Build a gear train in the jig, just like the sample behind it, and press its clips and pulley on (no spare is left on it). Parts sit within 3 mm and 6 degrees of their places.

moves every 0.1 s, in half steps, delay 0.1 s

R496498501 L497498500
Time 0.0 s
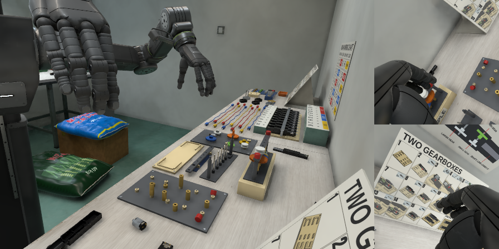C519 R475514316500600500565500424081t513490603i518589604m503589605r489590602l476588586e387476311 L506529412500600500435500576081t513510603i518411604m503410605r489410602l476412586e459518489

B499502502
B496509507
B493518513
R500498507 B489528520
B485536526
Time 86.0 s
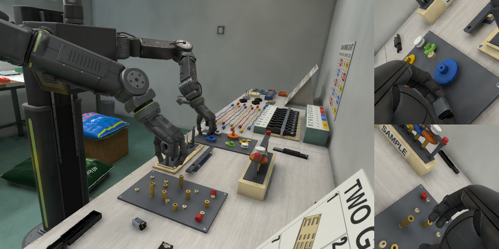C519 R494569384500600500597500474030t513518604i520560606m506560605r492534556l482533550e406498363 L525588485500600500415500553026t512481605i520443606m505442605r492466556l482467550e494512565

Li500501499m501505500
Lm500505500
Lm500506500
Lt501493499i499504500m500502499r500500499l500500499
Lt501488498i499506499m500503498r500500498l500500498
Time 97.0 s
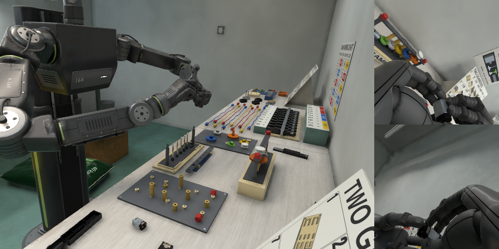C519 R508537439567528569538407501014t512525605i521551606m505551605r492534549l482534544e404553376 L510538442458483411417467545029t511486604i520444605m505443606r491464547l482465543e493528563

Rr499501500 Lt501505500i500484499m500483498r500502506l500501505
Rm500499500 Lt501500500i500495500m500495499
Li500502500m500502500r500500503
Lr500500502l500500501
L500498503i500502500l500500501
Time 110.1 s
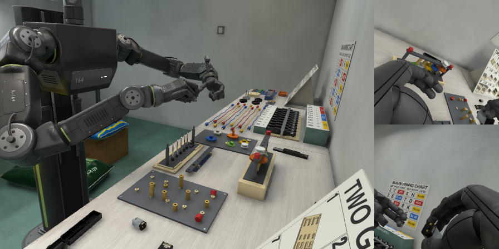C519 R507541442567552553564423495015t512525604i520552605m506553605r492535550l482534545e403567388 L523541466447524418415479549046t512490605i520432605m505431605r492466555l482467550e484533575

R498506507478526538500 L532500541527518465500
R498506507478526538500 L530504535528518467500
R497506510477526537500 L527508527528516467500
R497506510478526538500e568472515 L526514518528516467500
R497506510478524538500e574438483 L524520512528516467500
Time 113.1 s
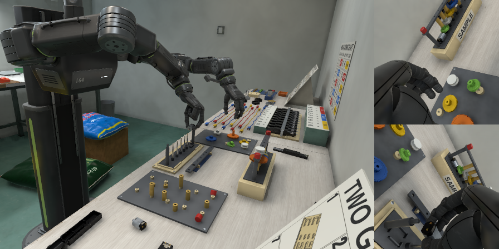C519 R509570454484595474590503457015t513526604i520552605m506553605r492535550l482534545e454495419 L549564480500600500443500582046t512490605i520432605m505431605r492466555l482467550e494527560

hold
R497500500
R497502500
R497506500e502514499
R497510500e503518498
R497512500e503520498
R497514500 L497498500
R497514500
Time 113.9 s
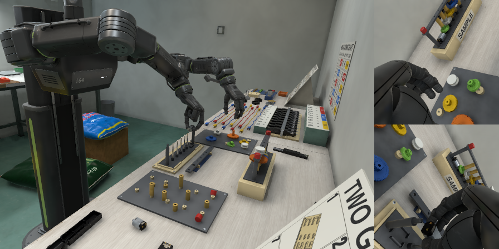C519 R509572454484595474590503457015t513526604i520552605m506553605r492535550l482534545e455497419 L549564480500600500443500582046t512490605i520432605m505431605r492466555l482467550e494527560

R497514500
R497514500
R497514500
R497514500e502520499
R497516500
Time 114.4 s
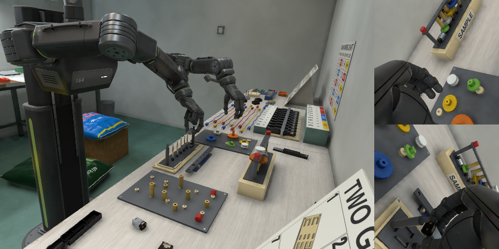C519 R509575454484595474590503457015t513526604i520552605m506553605r492535550l482534545e455499419 L549565480500600500443500582046t512490605i520432605m505431605r492466555l482467550e494528560

R497516500
R497516500
R497516500
R497516500
R497514500e502520499
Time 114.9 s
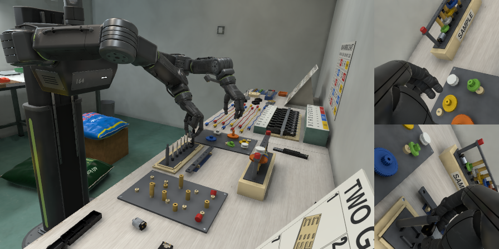C519 R509578454484595474590503457015t513526604i520552605m506553605r492535550l482534545e455502419 L549564480500600500443500582046t512490605i520432605m505431605r492466555l482467550e494528560

R499514498
R499514498
R499514498
R499514498
R499514498
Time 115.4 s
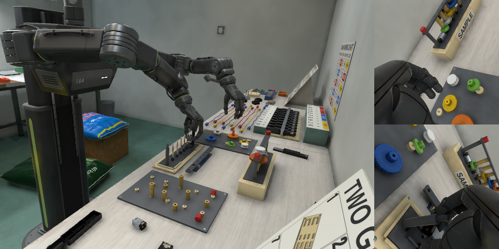C519 R509581454484595474590503457015t513526604i520552605m506553605r492535550l482534545e456505419 L549565480500600500443500582046t512490605i520432605m505431605r492466555l482467550e494528560

R499514498e500520497
R497510500
R496508498
hold
hold
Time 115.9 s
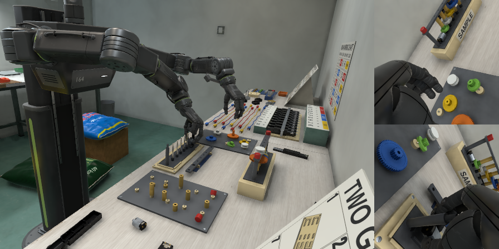C519 R509584454484595474590503457015t513526604i520552605m506553605r492535550l482534545e456507419 L549565480500600500443500582046t512490605i520432605m505431605r492466555l482467550e494527560

R497500500
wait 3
R500500500
hold
R500502500
hold
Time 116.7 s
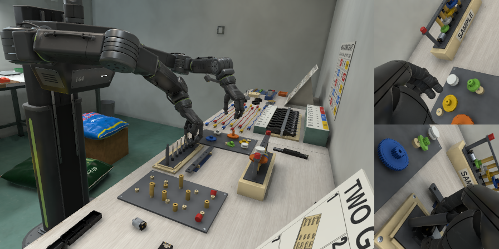C519 R510584454484595474590503457015t513526604i520552605m506553605r492535550l482534545e456508419 L549565480500600500443500582046t512490605i520432605m505431605r492466555l482467550e494527560

R497502500
R497502500
hold
R497502500
R497504500
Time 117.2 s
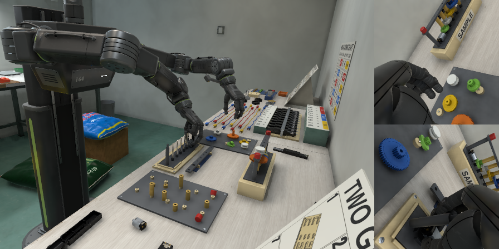C519 R510585454484595474590503457015t513526604i520552605m506553605r492535550l482534545e456508419 L549565480500600500443500582046t512490605i520432605m505431605r492466555l482467550e494527560

hold
R497498500
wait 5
R496498501
hold
hold
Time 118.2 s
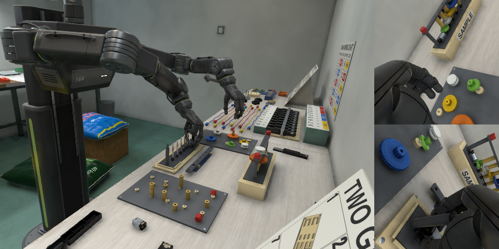C519 R510585454484595474590503457015t513526604i520552605m506553605r492535550l482534545e456509419 L549565480500600500443500582046t512490605i520432605m505431605r492466555l482467550e494527560

Rt500504499i500499500m500497499
Rt500501500m500499500
Rt500499500i500501500m500501500
Rt500499500
R496500498t500498500i500502500m500502500
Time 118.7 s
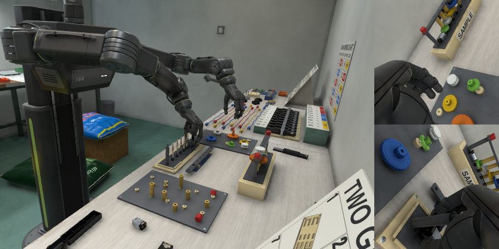C519 R509585454484595474590503457016t513525604i520553605m506554605r492535550l482534545e456508419 L549565480500600500443500582046t512490605i520432605m505431605r492466555l482467550e494527560

Rt500498500i500503500m500503500
Rt500496500i500505500m500504500
Rt500497500
Rm500502500r500500501l500500501
Rl500499502
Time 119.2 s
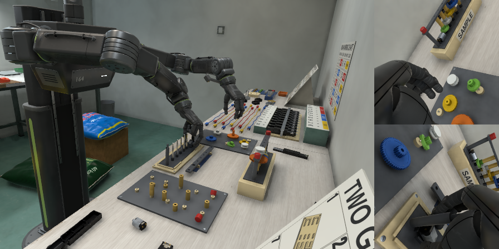C519 R509585454484595474590503457025t512521604i520558605m506558605r492535550l482534545e456508419 L549565480500600500443500582046t512490605i520432605m505431605r492466555l482467550e494527560

Rr500500502l501499503
hold
Rr500500502l501499502
Ri500501500l500500502
Rr500500502
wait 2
Rt500505500i500496500m499495500r500499502
hold
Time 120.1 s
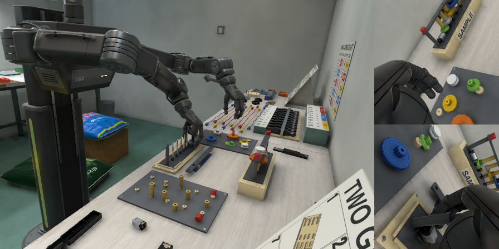C519 R509585454484595474590503457026t512520604i520559605m506559605r492535554l482533550e456508419 L549565480500600500443500582046t512490605i520432605m505431605r492466555l482467550e494527560

Rt500505500i500496500m500495500r500499501
Rt500504500i500496500m500496500
Rt501500500i500500501m500499500
Rt501504499i500499500m500499499r500500499l500500499
Rr500500498l500500498
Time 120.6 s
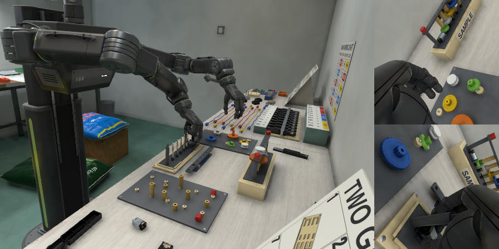C519 R509585454484595474590503457017t513525605i520555606m505553605r492534555l482533550e456508419 L549565480500600500443500582046t512490605i520432605m505431605r492466555l482467550e494527560

Rt500505499i500497499m500497499
Rr500500498l500500498
Rr500500498
Ri499497499l500501498
Rr500501498
hold
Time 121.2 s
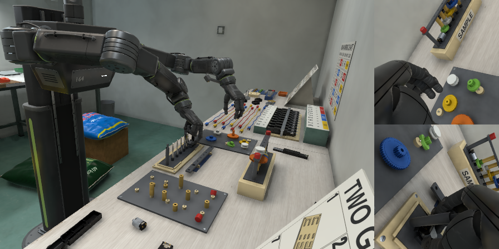C519 R509585454484595474590503457014t513526604i520554605m505552605r492534552l482533547e456508419 L549565480500600500443500582046t512490605i520432605m505431605r492466555l482467550e494527560

hold
hold
R498498497
hold
hold
R495498496
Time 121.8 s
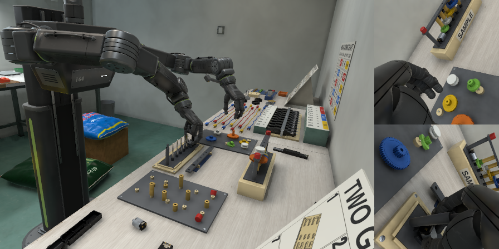C519 R509585454484595474590503457014t513526604i520554605m505551605r492535551l482534546e456508419 L549565480500600500443500582046t512490605i520432605m505431605r492466555l482467550e494527560

hold
hold
hold
hold
Rt500502500i500499500m500499500
Rt501500500i500500501m500499500
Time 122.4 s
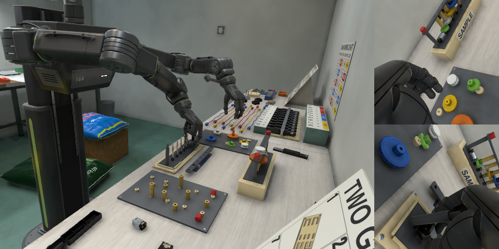C519 R509585454484595474590503457014t513526604i520554605m505551605r492535551l482534546e456508418 L549565480500600500443500582046t512490605i520432605m505431605r492466555l482467550e494527560

Rt500499500i500501500m500501500
Rt500498500i500502500m500502500
Rt500498500i500503500m500503500
Rt500497500i500503500m500504500
Rt500496500i500503500m500506500r500500502l500500501
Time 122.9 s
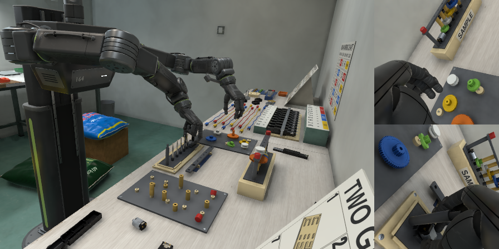C519 R509585454484595474590503457019t513524605i520557605m505554605r492535551l482534546e456508418 L549565480500600500443500582046t512490605i520432605m505431605r492466555l482467550e494527560

Rr500499503
Rl500500501
Rt500499500r500499502l500500501
Rr500500502l501499503
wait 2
R497494500
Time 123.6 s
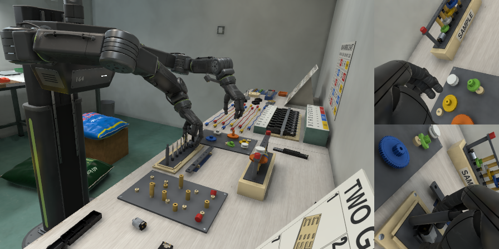C519 R509585454484595474590503457027t512520605i520559605m505559605r492534555l482533550e456508418 L549565480500600500443500582046t512490605i520432605m505431605r492466555l482467550e494527560

R497488500t500503500i500497500m500498500
R497484500t500504499i500498500m500499500
R497482500t501508498i500496499m500497499r500500498l500500498
R497482500t500504500i500496500m500496500r500499500l500499500
R497482500i500495500r500500501l500500501e502486506
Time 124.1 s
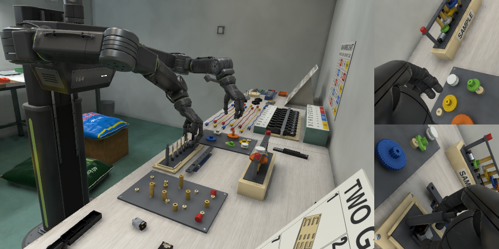C519 R509583454484595474590503457018t513525604i520556605m505557605r492534554l482533549e456507418 L549565480500600500443500582046t512490605i520432605m505431605r492466555l482467550e494527560

Rt499501501m500496501r500500501
R498492501t500503500i500495500m500496500
Rt500504500m500495500
R497498500t500503499i500498499m500498499l500500499
Rt501508498i499496499m500497499r500500498l500500498
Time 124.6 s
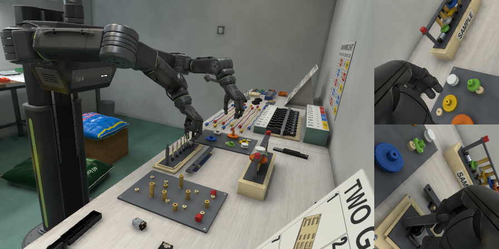C519 R509581454484595474590503457008t513529604i520549605m505550605r492534555l482533550e456505418 L549565480500600500443500582046t512490605i520432605m505431605r492466555l482467550e494527560

Rt500501500i500499500m500499500r499500500l500499500
Rt500503499i500498500m500498500r500500499l500500499
Rt500505498i500497499m500497499r500500498l500500498
Rt500498501i500501501m500500501r500500501l500500501
R497500500i500502501m500501501
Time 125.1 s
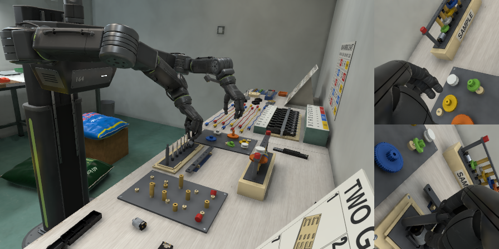C519 R509581454484595474590503457000t513535602i519546604m505547604r492534553l482533548e456505418 L549565480500600500443500582046t512490605i520432605m505431605r492466555l482467550e494527560

Rl500500502
R499502498
R498504497
hold
R496504498
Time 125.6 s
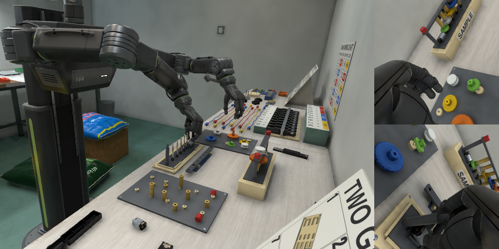C519 R509582454484595474590503457005t513531604i520548606m505549605r491534556l482533550e456505418 L549565480500600500443500582046t512490605i520432605m505431605r492466555l482467550e494527560

hold
R496504498
R497504500
R497504500i501501500
R497504500
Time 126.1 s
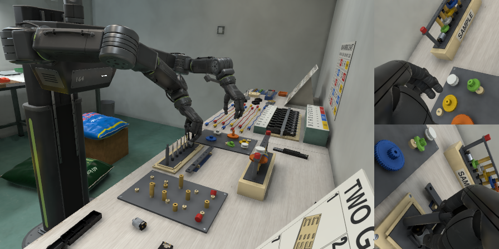C519 R509582454484595474590503457005t513531604i520548605m505549605r491534556l482533550e456506418 L549564480500600500443500582046t512490605i520432605m505431605r492466555l482467550e494527560

R498504497
hold
R498502497
R498502497i499499500
hold
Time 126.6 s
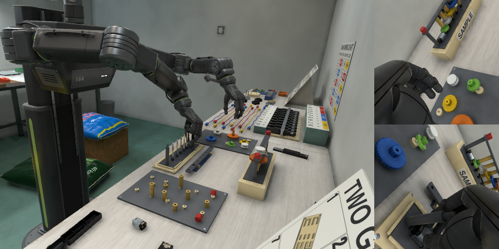C519 R509583453484595474590503457006t513530605i520549606m505549605r491534556l482533550e456506418 L549565480500600500443500582046t512490605i520432605m505431605r492466555l482467550e494527560

Re500514497
R497500500
hold
hold
Ri501500500
